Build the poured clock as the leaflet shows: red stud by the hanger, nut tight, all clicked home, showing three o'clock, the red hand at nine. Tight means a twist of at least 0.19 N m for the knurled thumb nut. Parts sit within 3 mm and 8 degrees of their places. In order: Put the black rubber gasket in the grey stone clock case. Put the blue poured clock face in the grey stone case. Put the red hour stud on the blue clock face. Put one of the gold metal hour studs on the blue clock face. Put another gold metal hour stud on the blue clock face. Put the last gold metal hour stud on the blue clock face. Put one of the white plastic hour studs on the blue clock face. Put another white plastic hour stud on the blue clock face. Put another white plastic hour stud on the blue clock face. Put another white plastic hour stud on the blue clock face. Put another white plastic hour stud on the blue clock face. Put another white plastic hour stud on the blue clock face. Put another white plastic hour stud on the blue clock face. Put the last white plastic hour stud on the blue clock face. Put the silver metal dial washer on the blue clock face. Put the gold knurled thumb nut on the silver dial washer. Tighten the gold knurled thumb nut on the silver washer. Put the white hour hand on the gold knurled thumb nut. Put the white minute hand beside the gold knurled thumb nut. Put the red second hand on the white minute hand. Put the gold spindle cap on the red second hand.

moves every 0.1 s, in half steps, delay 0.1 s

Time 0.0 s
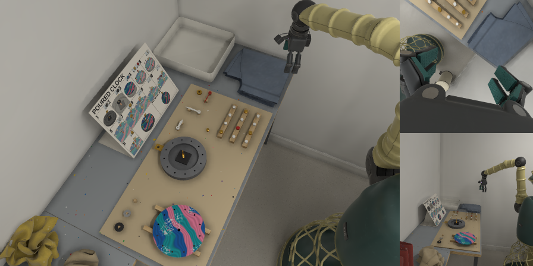C559 R581749490499600500511500599112e632646389

hold
R500496500
R500486500e500488500
R500474498e500472500
R500462498e500460500
R500454498e500458498
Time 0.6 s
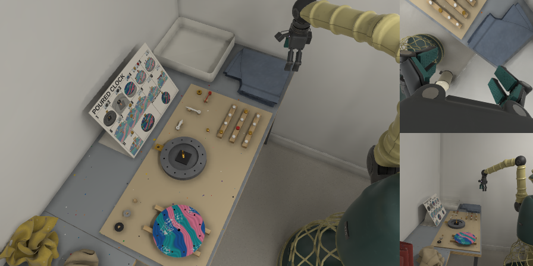C559 R581742490499600500511500599112e632641389

R500448500e502458496
R500452500e502458498
R500454498e502458500
R500458498e500458500
R500460500e500458500
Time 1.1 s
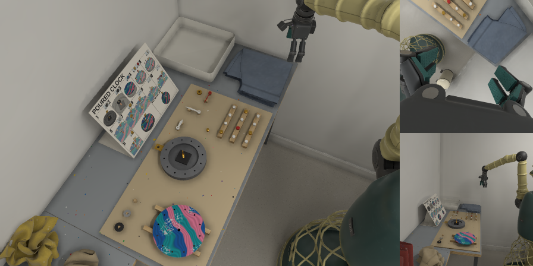C559 R581730490499600500511500599112e632630389

R500458500e500458500
R500458498e500458500
R500458498e500458500
R500456498e500458500
R500456500e500458500
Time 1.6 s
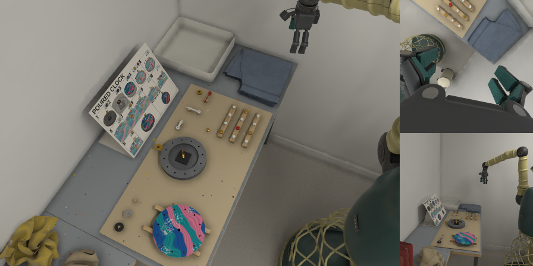C559 R581720490499600500511501599112e632619389

R500458500e500458500
R500460500e500458500
R500462498e500458500
R500466498e498458502
R500476498e496466504
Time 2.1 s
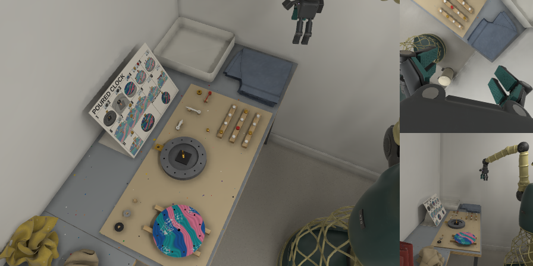C559 R581709490499600500511500599112e632608389

hold
R500498500
hold
hold
hold
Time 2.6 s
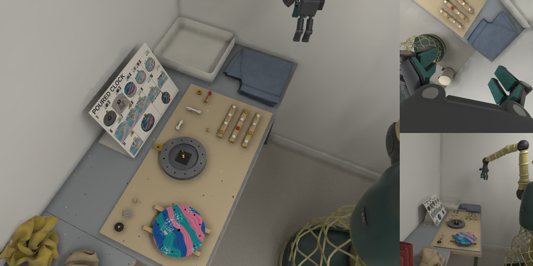C559 R581708490499600500511501599112e632605389

hold
B508500500
B522500500
B531500500
B530500500
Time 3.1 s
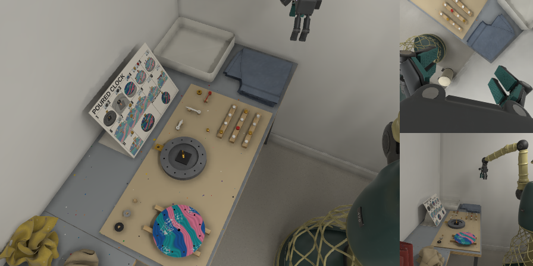C559 R574708491499600500511500599112e624605390

B519500500
hold
hold
hold
hold
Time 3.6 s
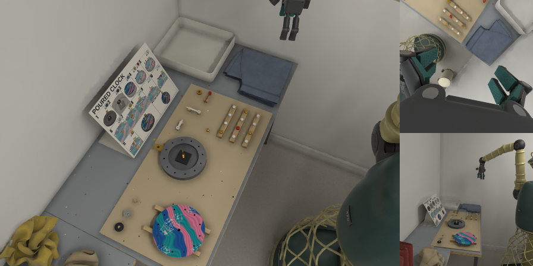C559 R569708491499600500511500599112e619605391

hold
hold
hold
hold
hold
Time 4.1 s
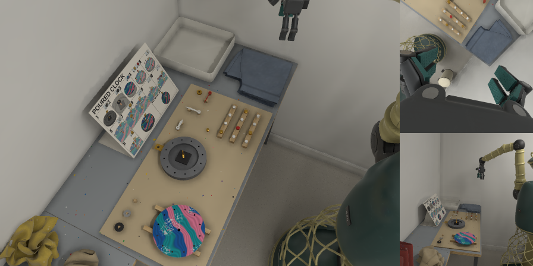C559 R569708491499600500511500599112e619605391

R487488487500504500460e473506473
R473474473500510500460e443514443
R449472449500516500460e412528417
R429480436500520500460e414534413
R422492432500522500476e434532422
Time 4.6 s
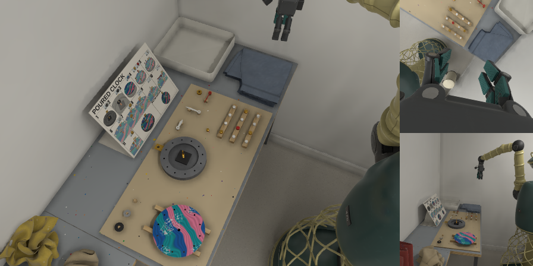C559 R556703480499600500524500597051e604611375

R425498432500522500500e457526436
R428500430500524500500e490510459
R422500428500524500500e521494485
R422498428500524500500e522492491
R424500430498524502500e520492497
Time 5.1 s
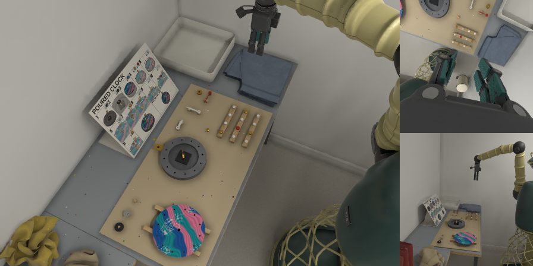C559 R536703461500600501544499590049e601613364

R422500430498524502500e512496497
R422500430500524502500e506498498
R422500428500522502500e502498500
R422504428500522502500e498500504
R422520428498524502500e489504509
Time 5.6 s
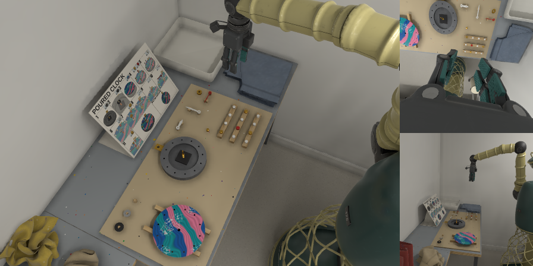C559 R515704442500600501563499578049e601613363

R420540430498524502500e479506515
R420564430500524502500e465512510
R422580430500524502500e457516514
R422586428500524502500e451520515
R422586428500524502500e445526513
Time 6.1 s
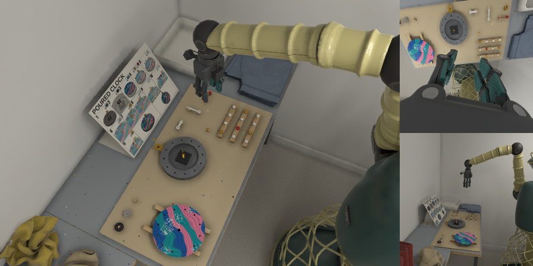C559 R495721425500600501577499563049e590618365

R422586428500522502500e443528517
R422586428498522502500e440528527
R422586428498524502500e437536521
R420586430500524502500e435542519
R420588428500524502500e433544524
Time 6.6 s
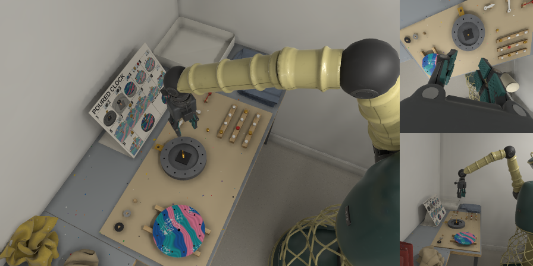C559 R474744405501600500589499545049e573628369

R420586428500524504500e431550516
R420586428500522504500e429558508
R422586428500522502500e428568496
R420586428500524502500e428572498
R420588428500524504500e430576504
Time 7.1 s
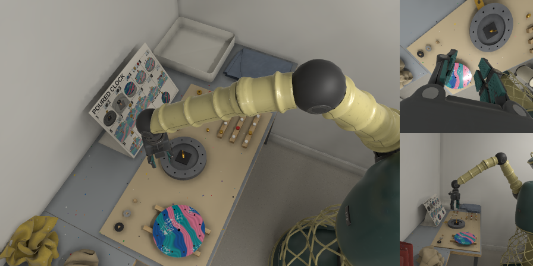C559 R453767386501600501597498524049e553645369

R420586428498524504500e432582500
R422586428498524504500e432590502
R420586428500524502500e434600493
R420586428500522502500e438606495
R420586428500522504500e441614489
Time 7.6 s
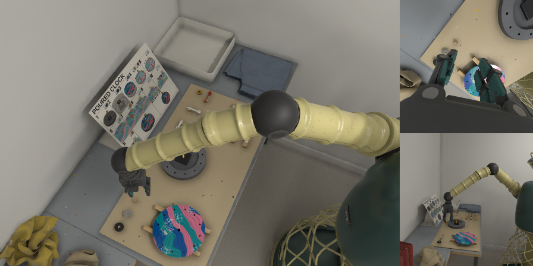C559 R430793365502600500600498500049e535671368

R420584430500524504500e446622495
R425576434500522504500e452624491
R435564444500520504500
R452544457500514504500
R467528472500510504500
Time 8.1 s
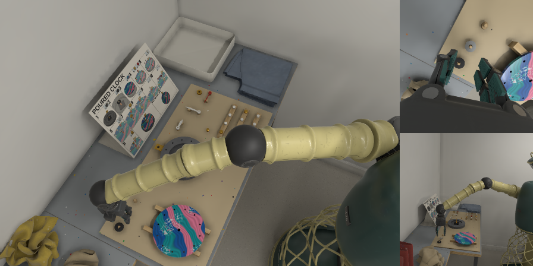C559 R414810350501600500599499483049e523703364

R483512489
hold
hold
hold
hold
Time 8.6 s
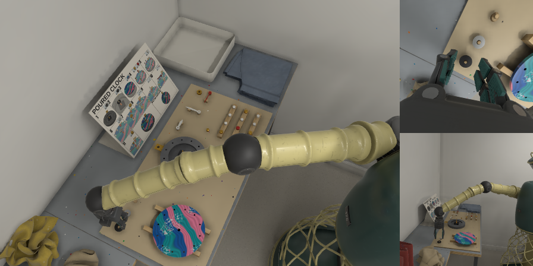C559 R412811349500600500598500482049e522707363

hold
R500504494
R499510488
R499522488
R498532492
R500536498
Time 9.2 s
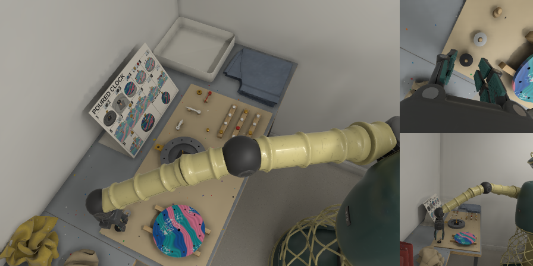C559 R412816347500600500598500482049e522711362

R502536500
R500526500
R500516498
R500506500500500500500
hold
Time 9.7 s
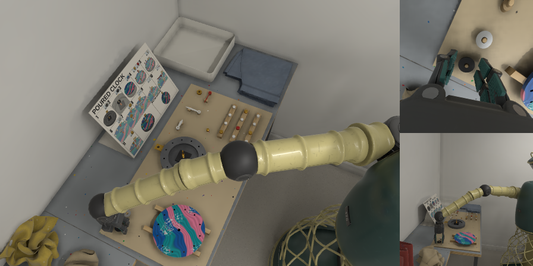C559 R412822347500600500598500482049e521715362

hold
hold
R500500500500500500460
R500500500500500500460
R500500500500500500460
R500498500500500500490
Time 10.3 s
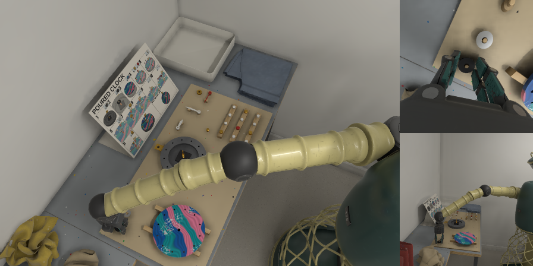C559 R412822347500600500598500482033e521716362

R500490500500500500490
R500474500500500500490
R504450502
R509424511500498500500
R523412527500494500500
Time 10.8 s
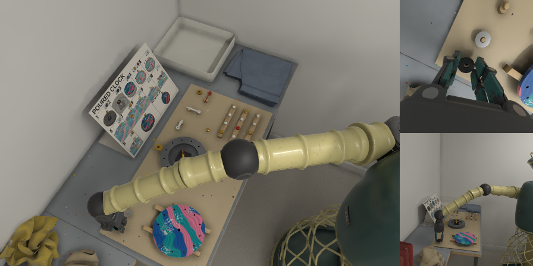C559 R412815347500600500598500482033e523707362

R541418550500490498500
R556438569500486498500
R568462580500484498500
R572482586500484498500
R572494586500484498500e527426560
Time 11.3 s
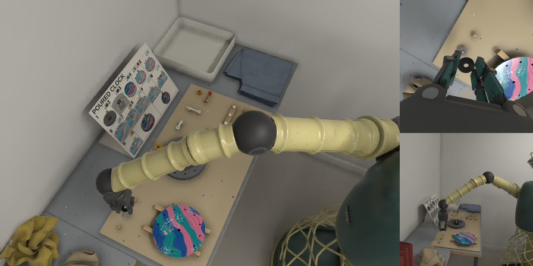C559 R428798366499600500600501495033e531678371

R572498586500482498500
R571500588500482498500
R572498586500482498500
R572498586500484498500
R572498584500484498500
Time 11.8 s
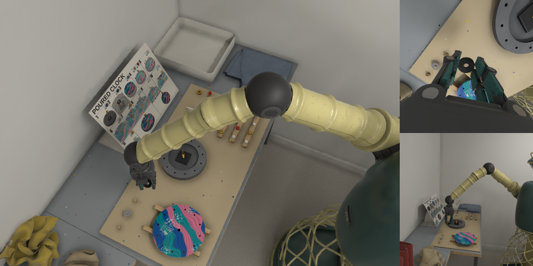C559 R447798389499600500599501511033e538662388

R572500586500482498500
R570500586500482498500
R570498586500484498500e534466572
R568502582500484498500e532472570
R560506573500486500500e529480562
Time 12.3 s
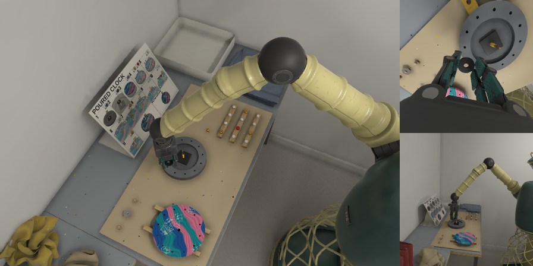C559 R465798412500600499596500527033e547652407

R549514557502488500500e520490547
R534516540502492498500e508498530
R519514523500496498500
R508508508
hold
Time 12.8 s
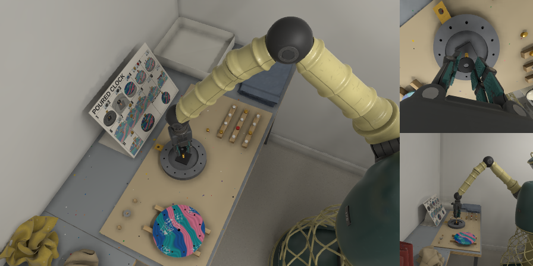C559 R474802421500600499594500533032e550651415

hold
hold
hold
R496506500
R496514500
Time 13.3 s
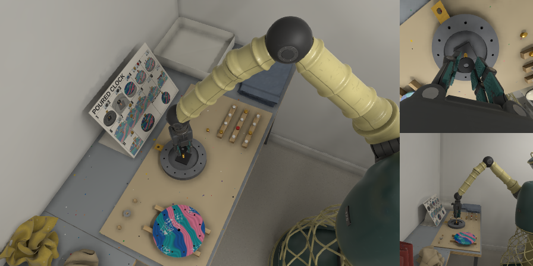C559 R474802421500600500594500533032e550651415

R498528498
R498538498
R500544500
R500544500
R500542498
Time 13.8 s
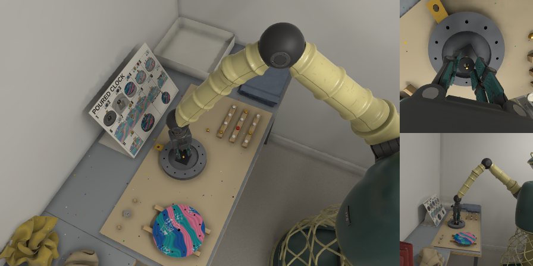C559 R473811421501600500595500533032e545658415

R502538498
R500540498
R498530500500500500490
R500508500500500502490
R500502498500500502490
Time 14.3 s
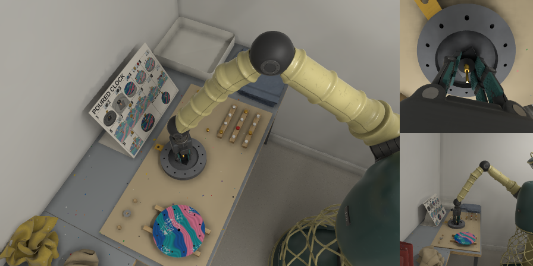C559 R473819421500600500595500533031e542662415

hold
hold
hold
hold
R500500500500500498515
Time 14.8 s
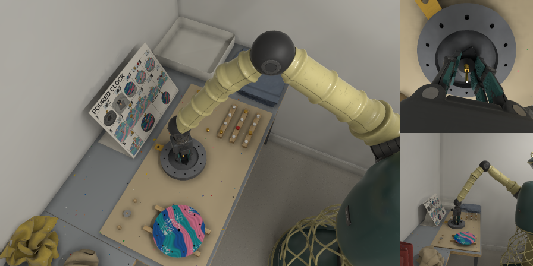C559 R473819421500600500594500533031e542662415

R500500500500500498514
hold
hold
R500492500
R500476500
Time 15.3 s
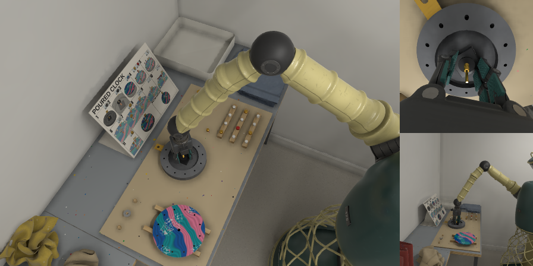C559 R473819421501600500595500533045e542662415

R500452500
R500428498
R502424494502500504500e538450496
R505438488502500508500e536452492
R511462473503500518500e533454478
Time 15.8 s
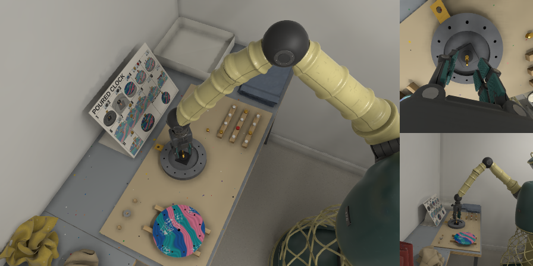C559 R473803420497600500594503533045e550651413

R519482451502498534500e532450458
R528494433502496546500e533452452
R532496424497492554500
R534498418491486558500
R534500418485482557500
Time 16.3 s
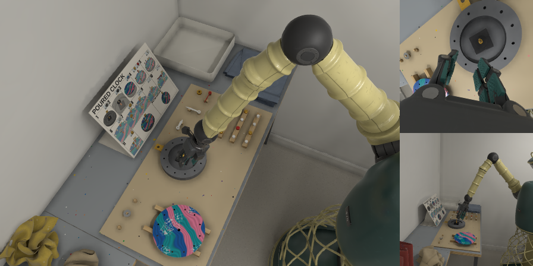C559 R480800403456590498583541537045e558640404

R535502414479478557500
R535504412471474557500
R535516414465472552500e463586632
R532536418459470548500e435618599
R532554420458466542500e417642564
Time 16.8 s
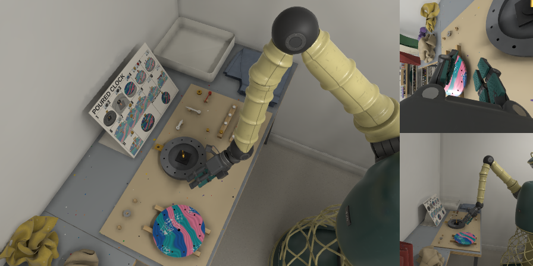C559 R490805378423551461540585534045e550655424

R532560422456464536500e424658570
R530554433458468530500e446660583
R524540457467476520500e472630581
R515526475479484513500e487586555
R507512484490490505500
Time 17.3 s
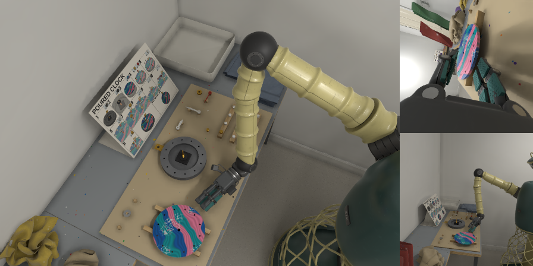C559 R495816365427522435516598515045e538688441

hold
R500500500
hold
hold
hold
